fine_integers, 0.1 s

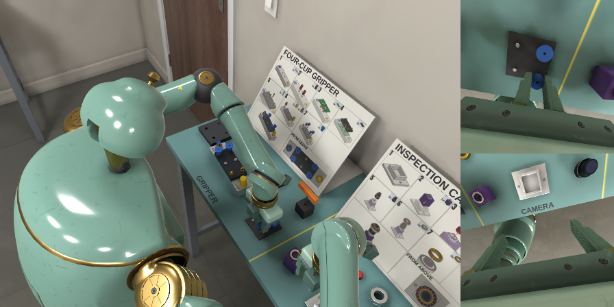R 376 -333 996, -1 0 -100, 0 -100 0, 110. L 426 -53 842, 0 0 -100, 0 -100 0, 20. Base. Camera 30 -563 1828, 34 59 -73, 87 -50 0
37566,-33340,99600,-31389,-9,217,11000,42640,-5282,84200,-31391,-54,-53,1973,0,0,0

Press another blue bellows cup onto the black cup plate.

37523,-33309,99606,-31394,-9,212,11000,42778,-2933,87353,-31389,83,-45,1572,-5,0,0
